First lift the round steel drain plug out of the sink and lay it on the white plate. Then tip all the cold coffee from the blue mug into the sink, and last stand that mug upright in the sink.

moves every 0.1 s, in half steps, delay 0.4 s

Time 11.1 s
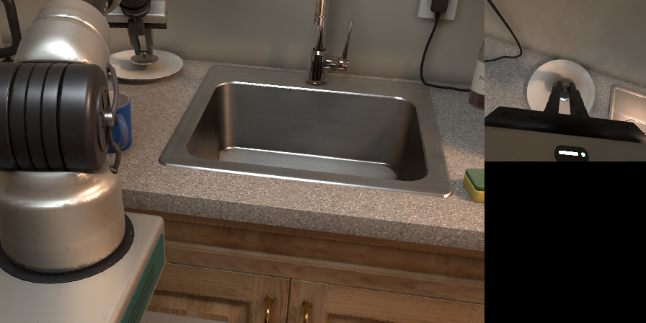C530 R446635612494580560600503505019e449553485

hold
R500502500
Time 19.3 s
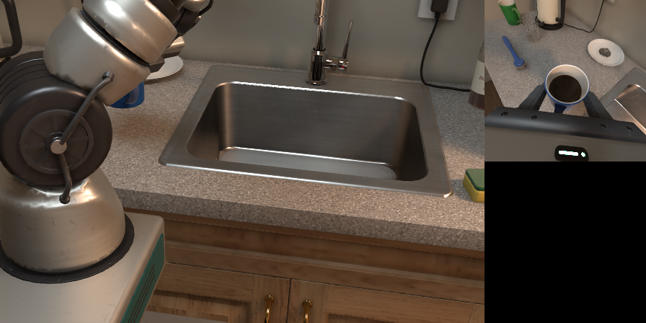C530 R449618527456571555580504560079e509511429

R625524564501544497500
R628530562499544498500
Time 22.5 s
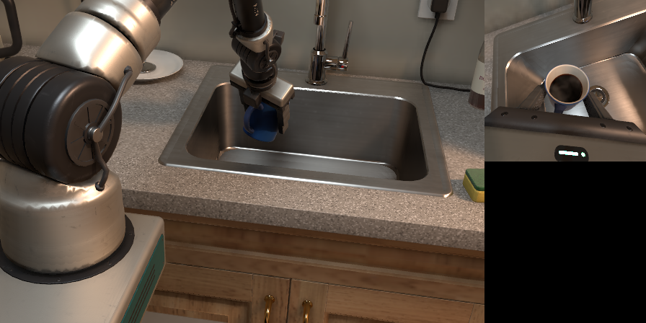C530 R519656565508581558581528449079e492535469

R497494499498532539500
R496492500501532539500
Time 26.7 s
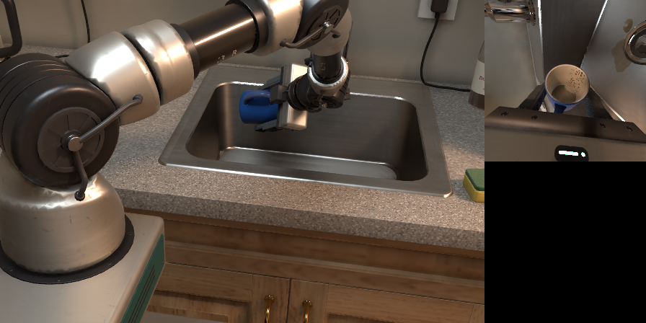C530 R516652568461553575496581441078e520557453

R522526510497474424500
R522528512497474427500
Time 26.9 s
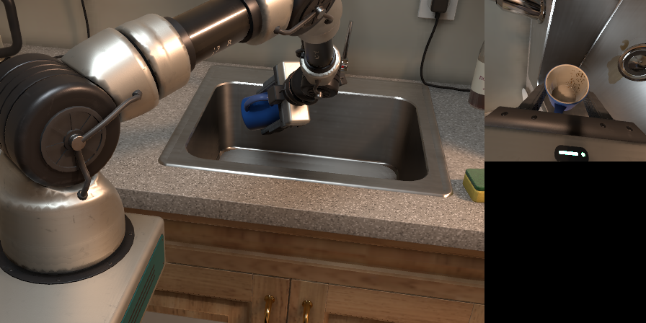C530 R518654569468561572518579441078e517553456

R522530512496474425500
R524532511496476425500
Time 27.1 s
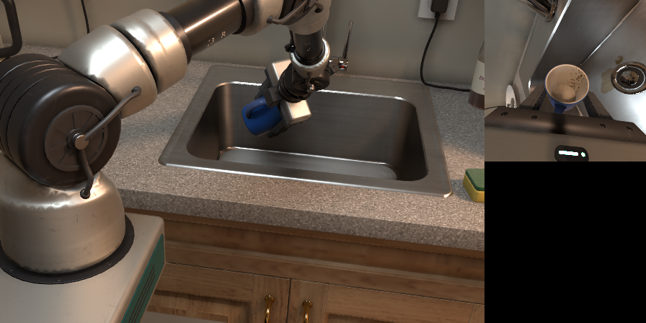C530 R520657569477568569538572442078e514551458

R524534511497476427500
R521538511497476431500
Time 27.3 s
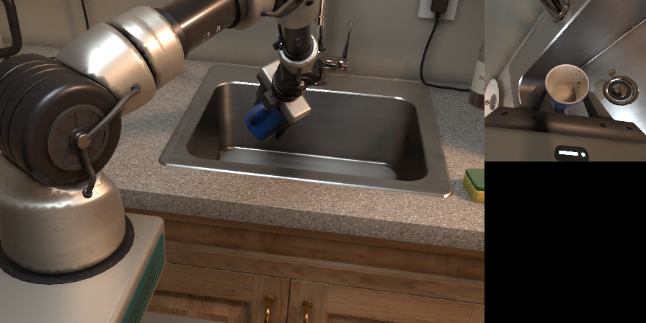C530 R521659570487572568557561446078e511549461

R518546510499478437500e477542531
R511556507497482450500e485554526
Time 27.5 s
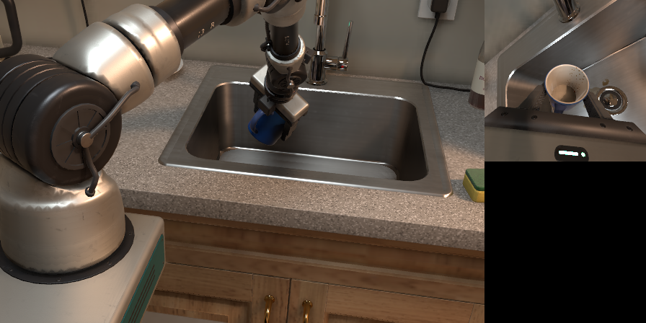C530 R523662571497575566572547450078e508548463

R509562504498488463500e494560520
R504562500499494479500e500560514
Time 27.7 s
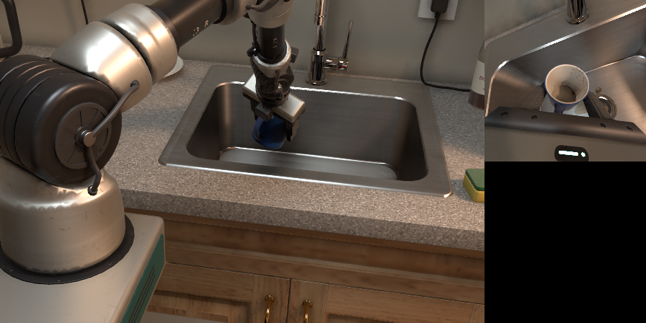C530 R525664572508575566584530455078e505549466

R503558498e504554507
R502546499e505544504
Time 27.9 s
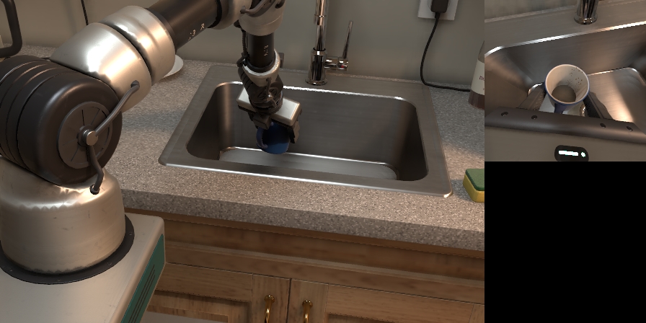C530 R527668573517573566591515460078e502552469

R500536500e504534502
R500520500e502522503
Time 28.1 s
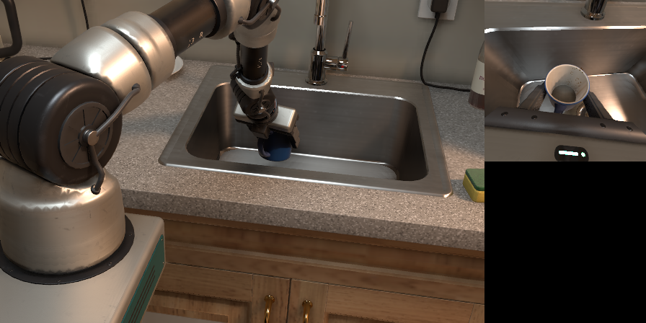C530 R527674573522572566593505463078e501557471

R500514500e499514503
R502506499
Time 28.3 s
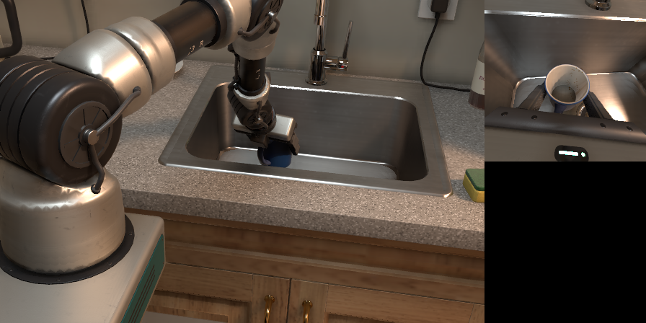C530 R527679573523571566593503464078e501561472

hold
hold
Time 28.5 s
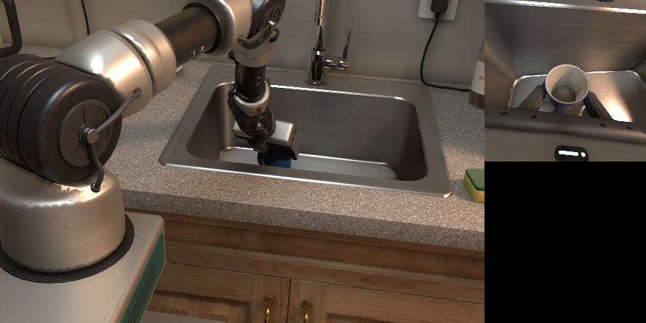C530 R528681573524571566593503464078e502565472

hold
hold
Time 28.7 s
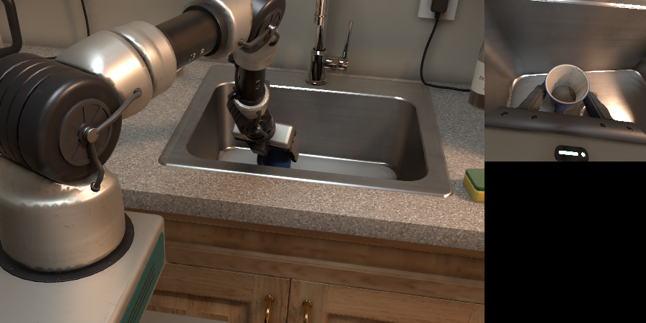C530 R528682574524571567593503464078e502566472

hold
hold
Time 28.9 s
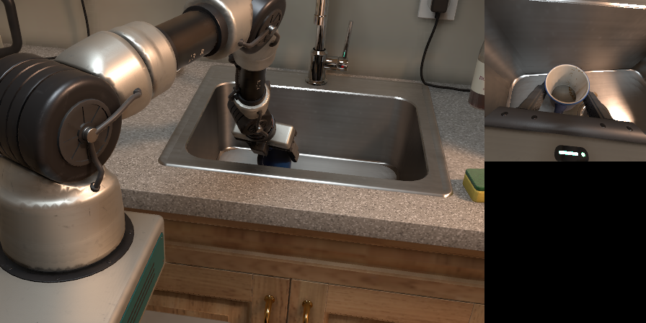C530 R528682574523571567593504464078e502566472

R500504500499500498525
R500502500
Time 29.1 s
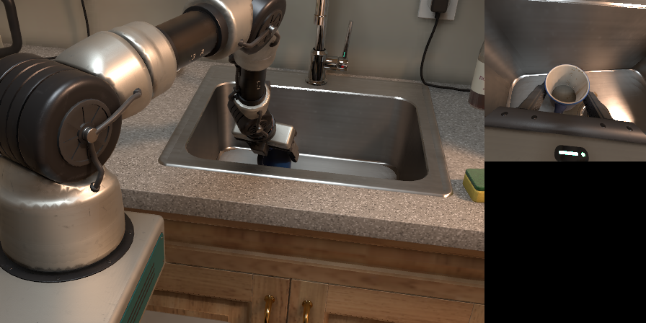C530 R528682574523571567593504463078e502566472

R500496500
R499482498
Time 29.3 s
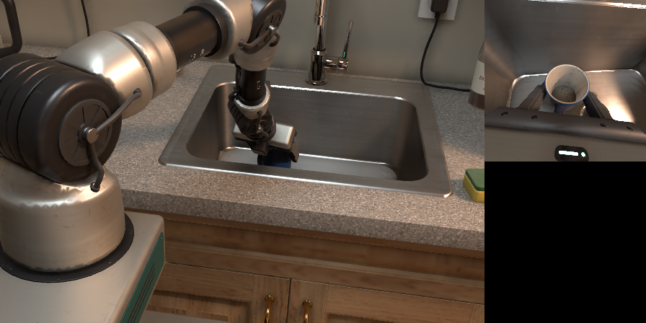C530 R528682574523571567593504463078e502566472

R496462493
R493440485
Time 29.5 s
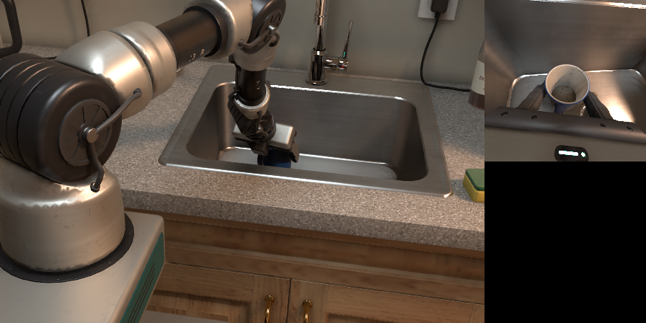C530 R528683573524571566593503463091e502566472

R490412476498500501500
R485390465497500502500
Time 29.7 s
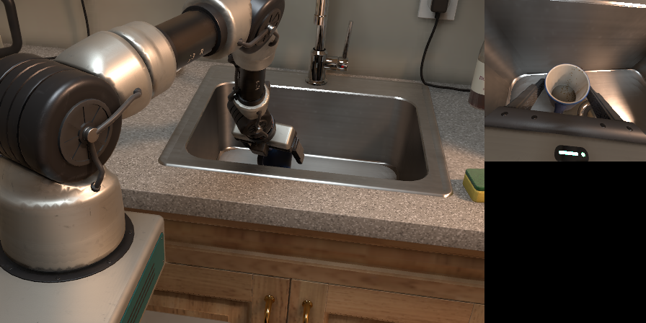C530 R528682573524571566593503463103e502566472

R482376457493500504500
R480372449489500505500
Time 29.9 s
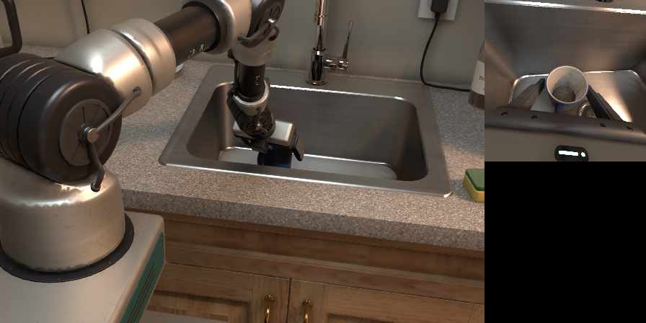C530 R527679573524571566593503463103e502564472

R479370443487500506500
R479370440487500506500
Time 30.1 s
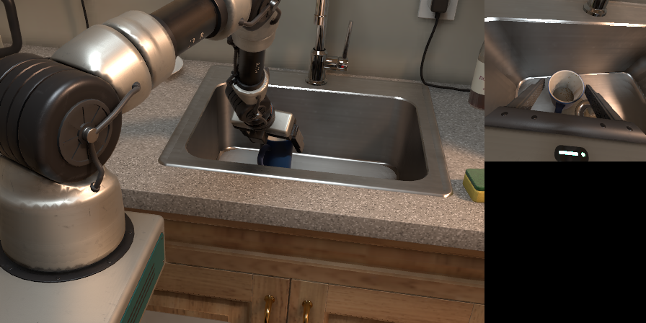C530 R526672571524571566593503463103e502557471

R482378445487500506500
R483390454487500506500
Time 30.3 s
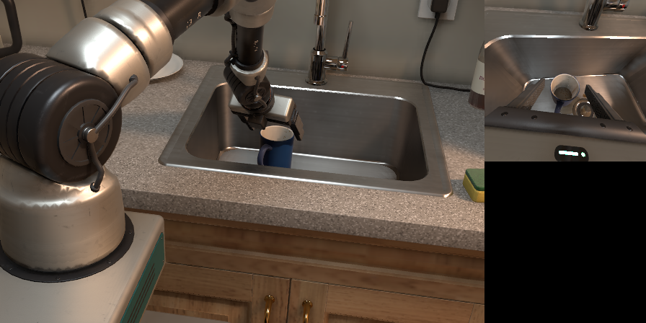C530 R525662567523572565593503464103e500547469

R484414467489500505500
R487438480
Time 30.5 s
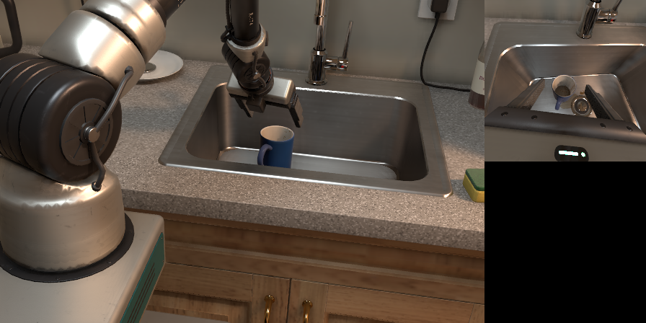C530 R523651563522575563593503464103e496535466

R494464490
hold
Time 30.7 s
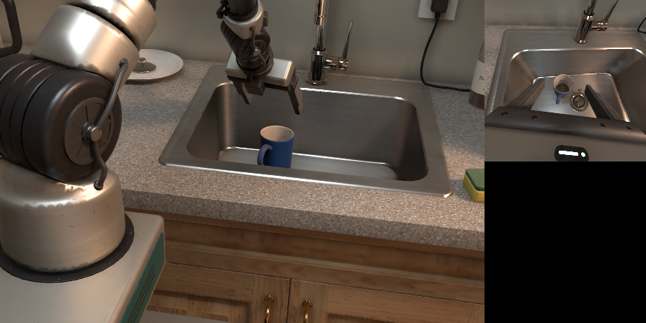C530 R522641558521577560593503464103e490524463

hold
R500498500
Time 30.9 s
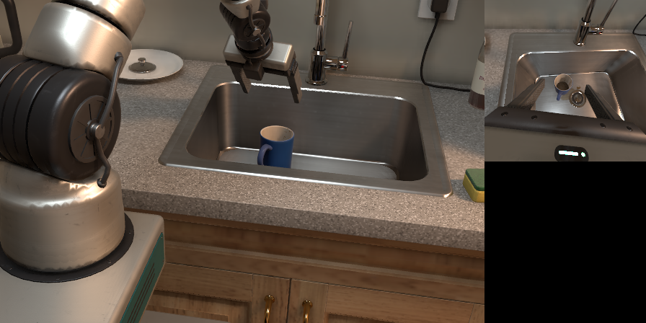C530 R521634556520579558593503464103e483517461

hold
hold
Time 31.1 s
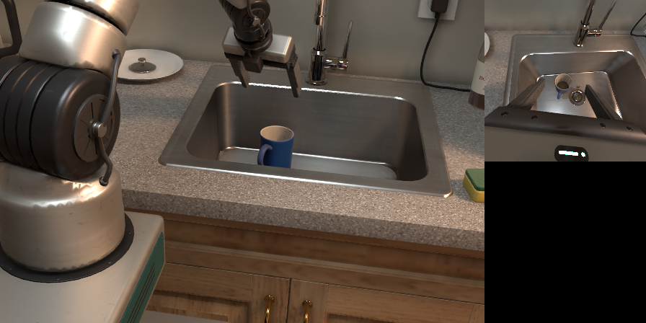C530 R520631555519580557593504463103e479514460

hold
hold
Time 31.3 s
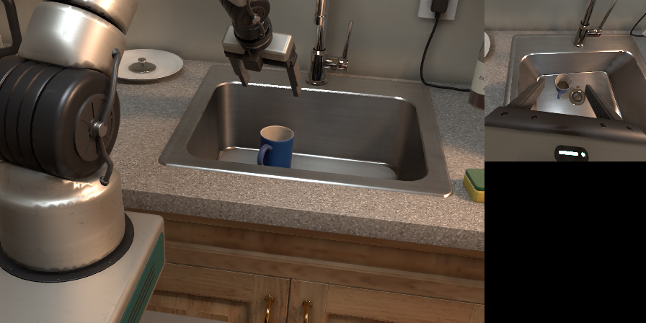C530 R520631555519580557593503463103e478513460

hold
hold
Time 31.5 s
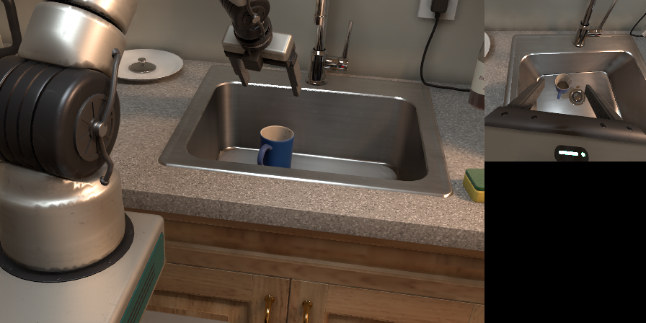C530 R520631555520580557593503463103e478513460

hold
hold
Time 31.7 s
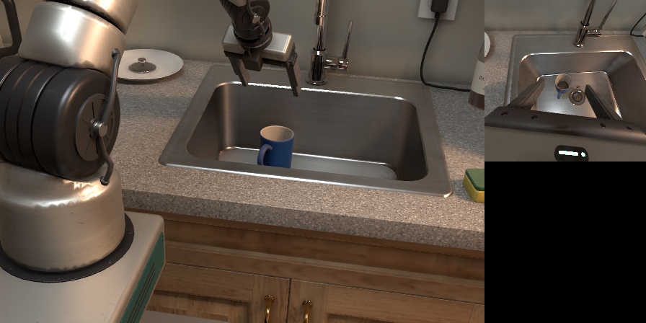C530 R520631555520580557593503463103e478513460

hold
hold
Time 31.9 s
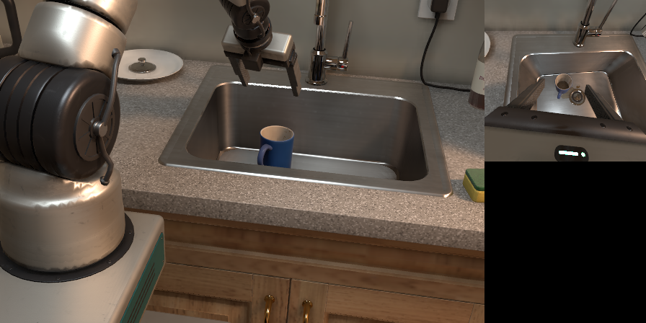C530 R520631555520580557593503463103e478513460

hold
hold
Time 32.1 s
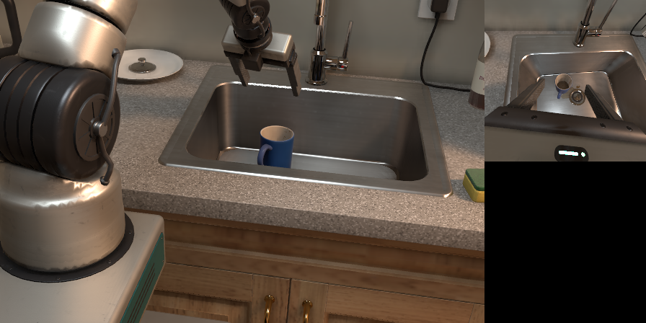C530 R520631555520580557593503463103e478513460

hold
hold
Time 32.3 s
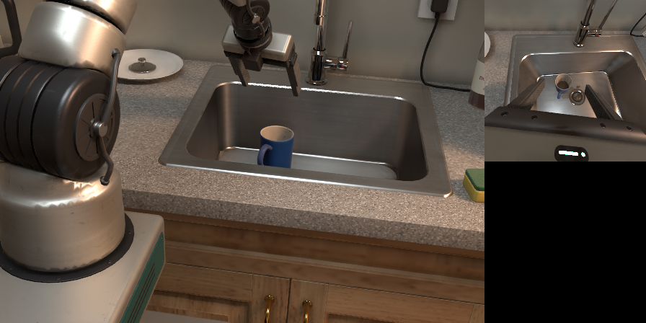C530 R520631555520580557593503463103e478513460

hold
hold
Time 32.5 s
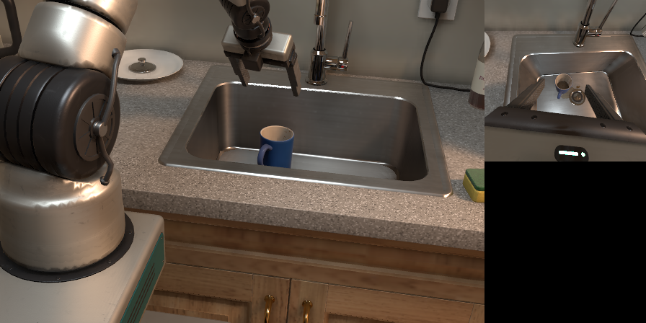C530 R520631555520580557593503463103e478513460

hold
hold
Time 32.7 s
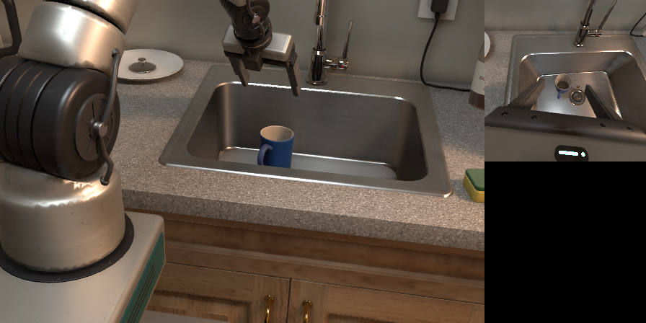C530 R520631555520580557593503463103e478513460

done
